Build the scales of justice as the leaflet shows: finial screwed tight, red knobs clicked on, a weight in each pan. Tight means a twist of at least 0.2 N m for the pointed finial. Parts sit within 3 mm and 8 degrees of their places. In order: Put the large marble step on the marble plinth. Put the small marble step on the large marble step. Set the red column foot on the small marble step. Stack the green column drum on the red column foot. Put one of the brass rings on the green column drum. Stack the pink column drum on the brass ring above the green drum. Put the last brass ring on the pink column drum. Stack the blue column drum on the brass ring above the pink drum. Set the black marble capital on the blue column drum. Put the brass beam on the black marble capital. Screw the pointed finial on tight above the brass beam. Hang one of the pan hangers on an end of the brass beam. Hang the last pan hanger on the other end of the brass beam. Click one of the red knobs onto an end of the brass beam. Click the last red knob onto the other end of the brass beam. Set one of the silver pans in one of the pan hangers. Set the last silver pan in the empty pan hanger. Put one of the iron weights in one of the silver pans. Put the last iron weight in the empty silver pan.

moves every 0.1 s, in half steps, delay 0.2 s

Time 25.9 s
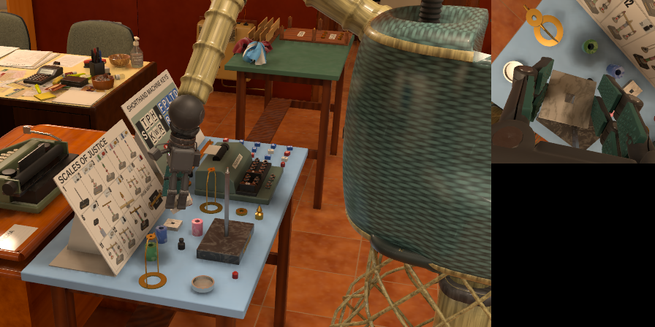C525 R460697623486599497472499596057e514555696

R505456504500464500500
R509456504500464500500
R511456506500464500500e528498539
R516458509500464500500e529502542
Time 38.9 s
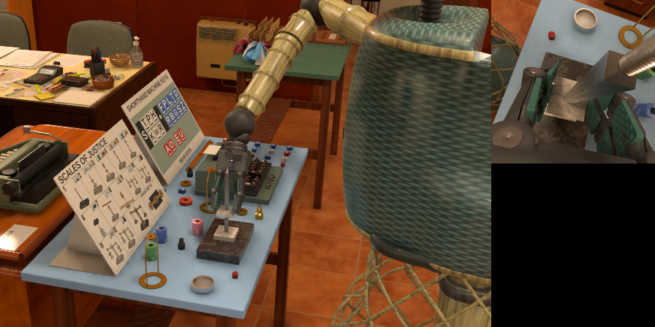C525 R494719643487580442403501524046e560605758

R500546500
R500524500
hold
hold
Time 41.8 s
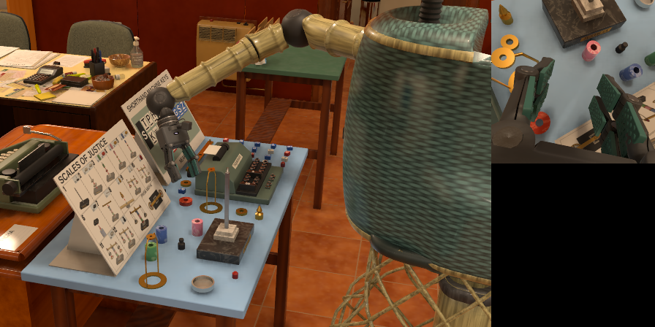C525 R462718693540579453423501437056e544621748

R493564552503466502500
R496556542503470502500
R498542533503476500500
R500524517
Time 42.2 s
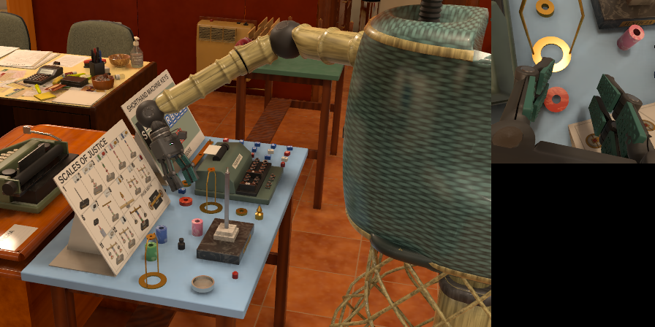C525 R460730703549579462438500421056e537627743

hold
hold
R500500500
R501504498
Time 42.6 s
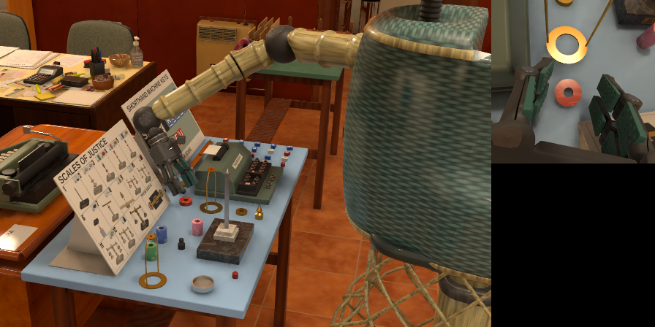C525 R460734706552579466444501417056e534630740

R505520494502498501500e504516501
R511536488
R514540488
R511532488
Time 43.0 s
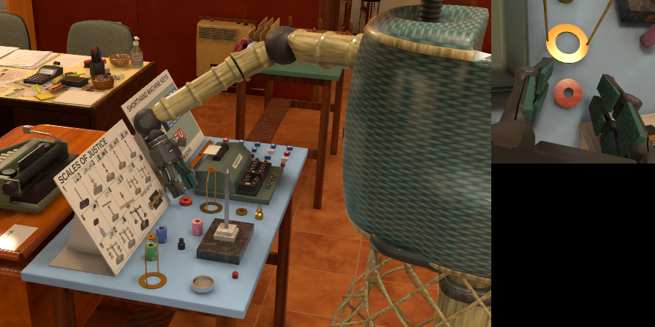C525 R461737706552579468445502417056e534631740

R508518493
R502504497
hold
hold
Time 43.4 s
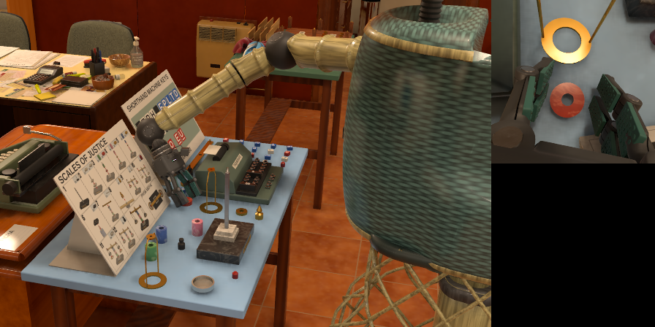C525 R463743704552579468445502416056e534634740

R500500500500500500476
hold
hold
hold
R500484500
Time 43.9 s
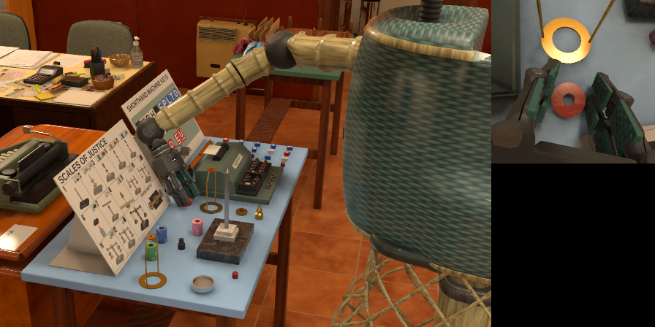C525 R463742704552579467445502416041e534634740

R501454498
R501422498
R502400494e520448523
R508394483500506500500e531444528
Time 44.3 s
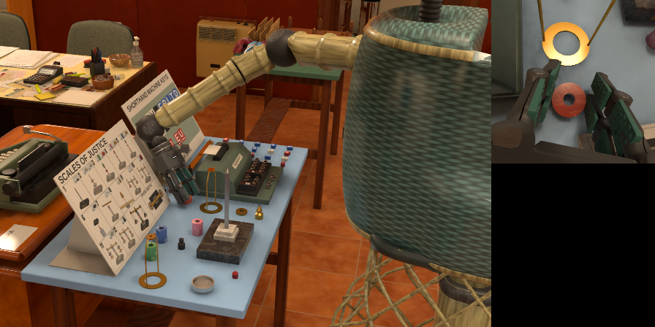C525 R463738704552579468445502416041e535631741

R518398466500516500500e540442533
R529406449498524499500e546448535
R535414434498530499500e551458536
R538422426498532499500
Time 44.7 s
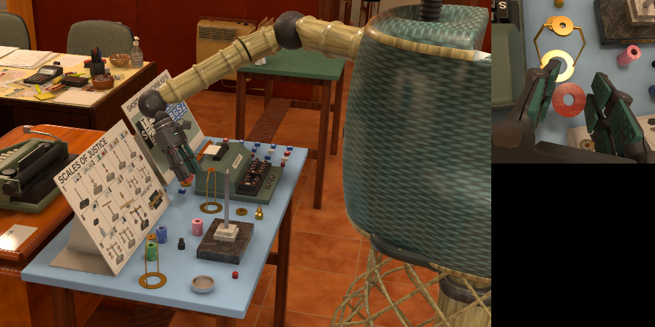C525 R466715699548580465439502421041e544616749

R539422424498534499500
R542426424497534498500
R541426423497534498500
R541426423498532499500e550466523
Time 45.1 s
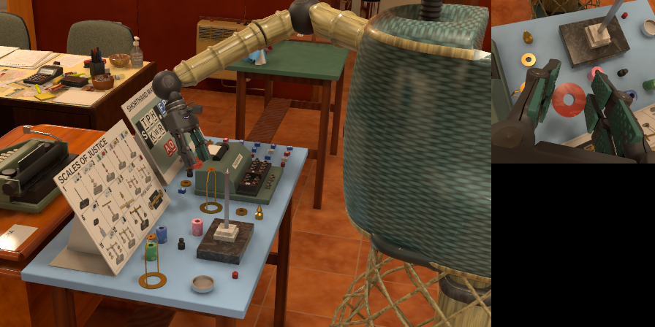C525 R472700686540581456424502435041e552609754

R541426423498532499500e546468519
R542430421498534499500e545466517
R543436417497534500500e539462512
R545458414497524500500e521476506
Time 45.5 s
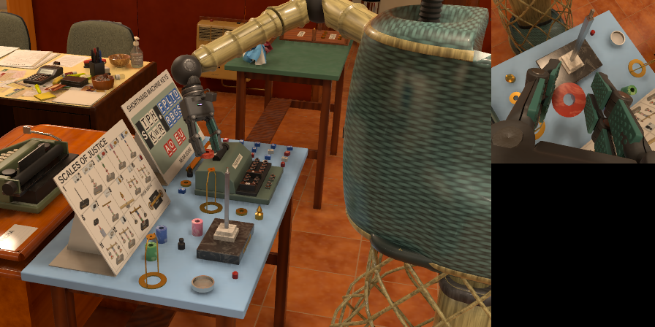C525 R481685669528580448411502455041e562601758

R545484414498512499500e495486496
R539510422e480496493
R529520439e476502489
R519518462e482502491
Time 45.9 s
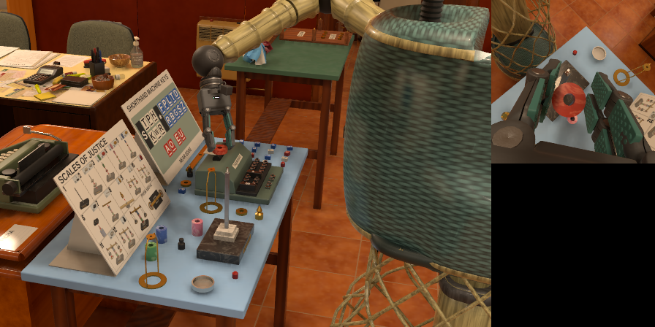C525 R490676651518580443404501471041e566595759

Re494506498
R501500496
hold
hold
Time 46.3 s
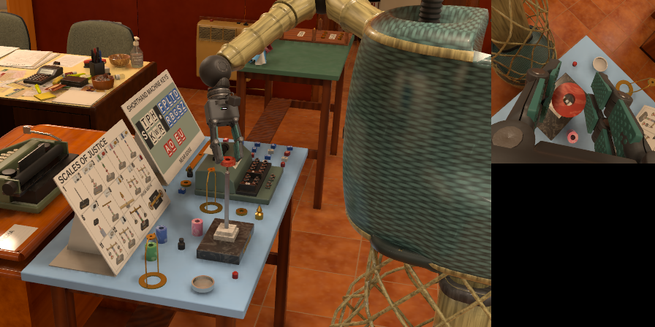C525 R495679642518580443404502472041e563595758

hold
R500500500
R500504500
R500510500
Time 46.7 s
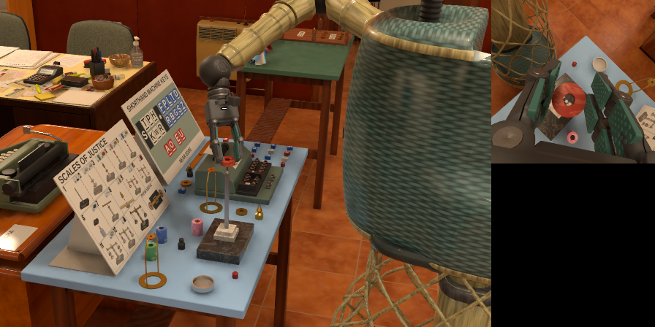C525 R495679642518580443404502472041e563595758

R500512500
R500512500502500501500
R501510498
R500510497
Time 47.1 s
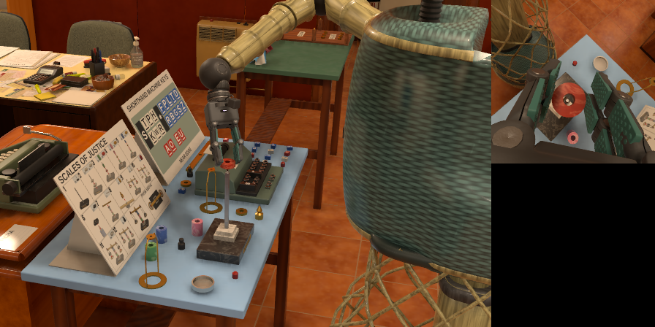C525 R495681643518580443404501471041e562596758

R498512499
R500512500
hold
hold
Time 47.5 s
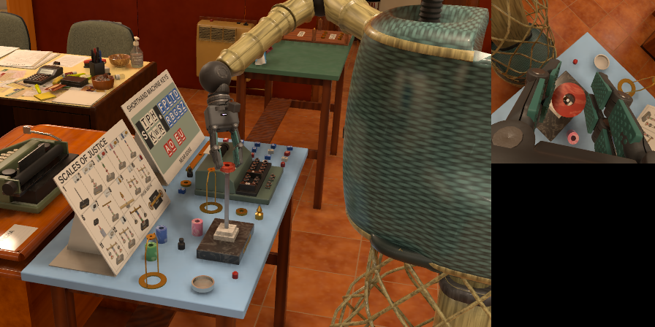C525 R494683642518580443404501471041e561597757

hold
hold
R498512499
R500528500
R500546500
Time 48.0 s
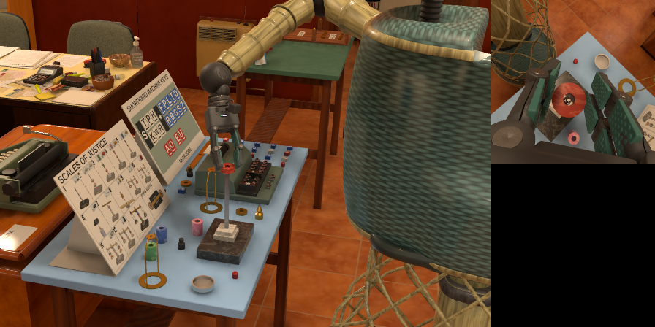C525 R495684642518580443404501472041e561597757

R500560500e490532500
R501574498e484546495
R501584498
R500588500
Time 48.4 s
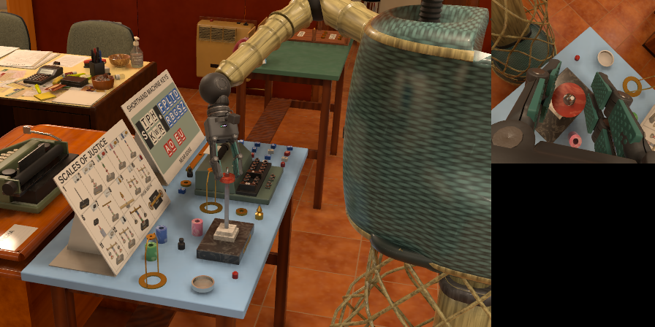C525 R495695642518580443404502471041e558604757

R498586499
R501586498
R501584498
R501572498e489550492
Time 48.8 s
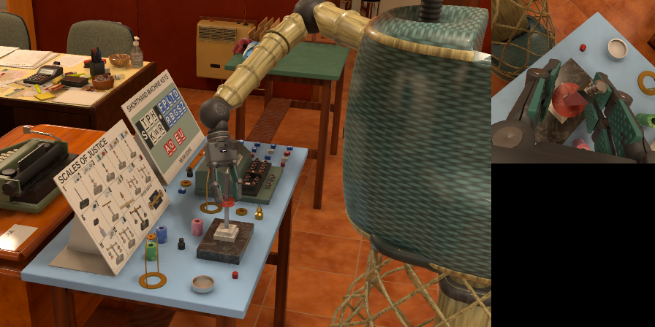C525 R495712642519580443404502471041e555611755

R500554500e495538496
R500528500e497518498
R501508498
hold
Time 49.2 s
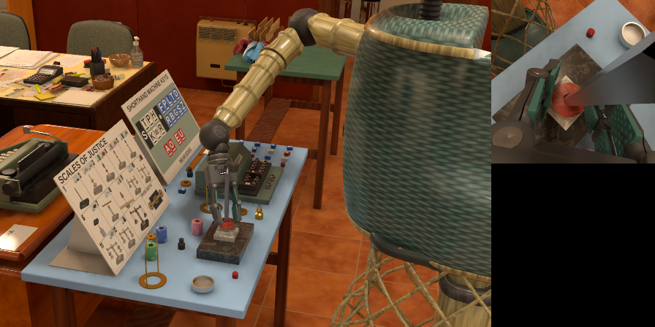C525 R495727643518580443404502471041e552620753

hold
R498500499500500500515
R500500500500500500510
hold
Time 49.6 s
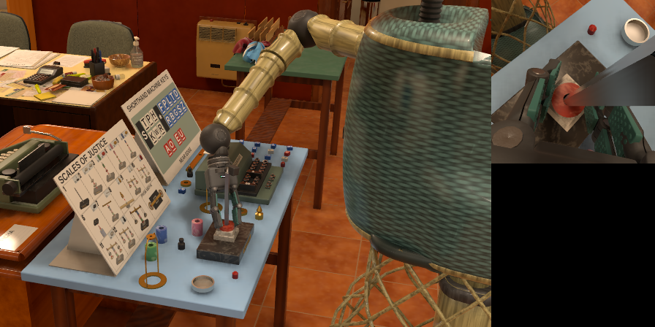C525 R495728642518581444404501471041e552621753

R501498498
R499496502
R491486526
R481472551
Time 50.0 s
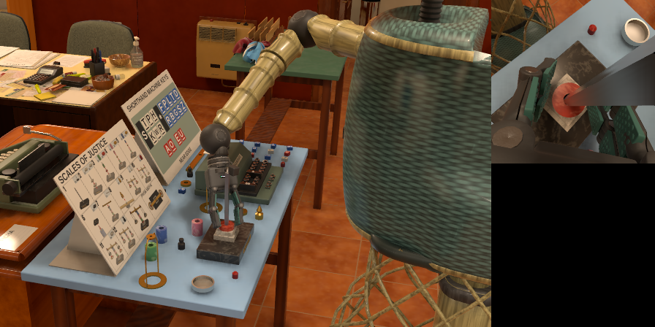C525 R495728642518581444404501471051e552621753

R469466562500504500500
R457470553500508500500
R439486521500512500500
R422500484500516500500e461514478
